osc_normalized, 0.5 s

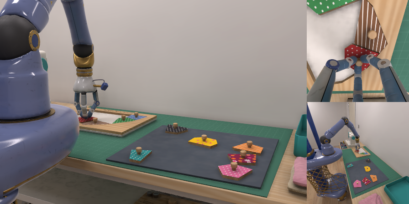R 522 176 38, -1 0 -100, -86 51 1, 9, tips 0 -11 146, 13 7 146, -11 6 146. Base. Camera -479 -627 346, 87 45 -20, 46 -89 -1

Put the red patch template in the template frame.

[-0.016, -0.007, -0.017, 0.000, 0.000, 0.000, 1.00, 0.006, -0.006, 0.005, -0.007, 0.006, -0.001, 0.000, 0.007, 0.000, 0.000, 0.000, 0.000]
